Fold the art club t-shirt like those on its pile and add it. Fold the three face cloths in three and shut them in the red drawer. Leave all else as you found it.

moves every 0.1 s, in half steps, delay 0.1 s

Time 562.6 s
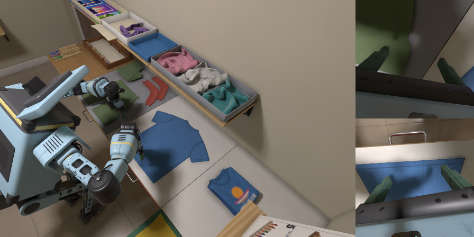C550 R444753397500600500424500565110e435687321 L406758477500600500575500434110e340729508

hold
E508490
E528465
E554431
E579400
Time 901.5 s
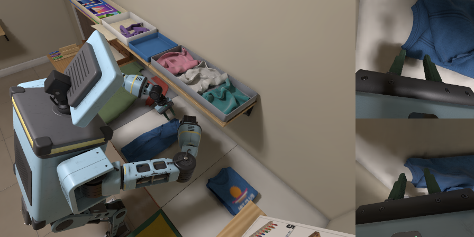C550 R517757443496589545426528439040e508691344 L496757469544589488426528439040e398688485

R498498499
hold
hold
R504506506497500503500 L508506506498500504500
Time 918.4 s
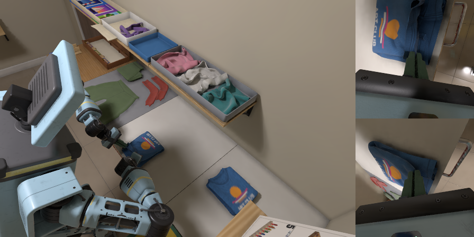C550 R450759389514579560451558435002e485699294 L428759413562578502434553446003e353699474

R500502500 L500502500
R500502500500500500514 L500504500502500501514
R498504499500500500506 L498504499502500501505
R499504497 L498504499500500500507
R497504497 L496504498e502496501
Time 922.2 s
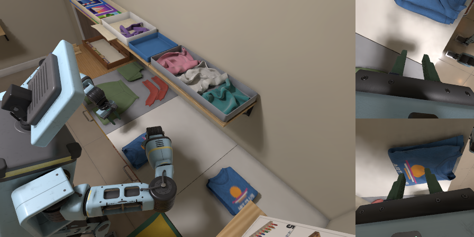C550 R468746406484594530426508433048e488681312 L412742448534594497440519423040e326676483

R507518567489502510500e480508583 L492500562500486509500
R506520569489502510500 L493500563501486507500e487490501
R507522567489504510500 L493500563503486508500
R504522554491504509500 L495500550501488507500
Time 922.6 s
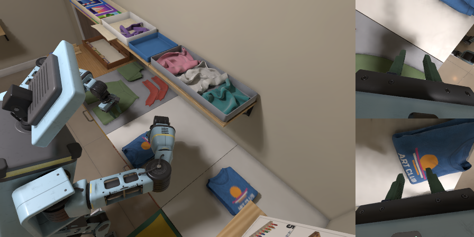C550 R470751423475595520425494434048e481685336 L410742463527596501448516416040e323674483

R502520538493502506500 L497502536500492504500
R502510521 L498500519
L499500506502500501500
hold
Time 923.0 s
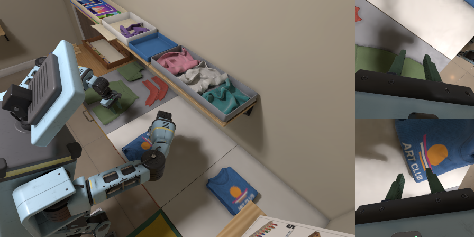C550 R470753428472595517424490435048e477687343 L410742468525597502451515414040e322674483

hold
hold
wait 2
R502500501
hold
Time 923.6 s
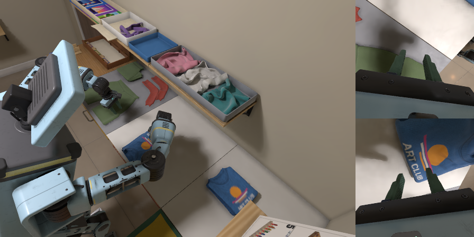C550 R470753428473595518424490435048e477687343 L410742468525597503450515414040e322674483

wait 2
R500498500
L500498500
Re505504498 Le499506502
R500498500e510508498 Le498512504
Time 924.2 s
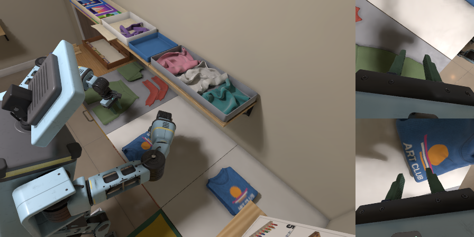C550 R470753428473595518424490435048e477687343 L410742468525597503450515414040e322674483

Re511512496 Le498516504
Re511512496 Le497516503
Re511514496 Le497520503
R500498500e512518497 L500498500e498524504
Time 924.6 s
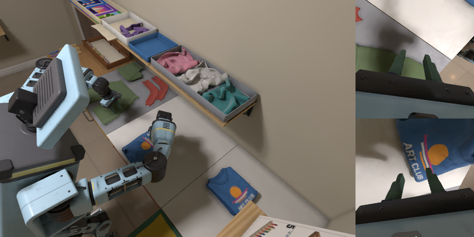C550 R470753428473595518424490435048e480689342 L410742468525597503450515415040e322677484

Re512518497 Le498526504
Re512520497 L500498500e498528504
Re510520498 Le498526504
Re510522498 Le499528502
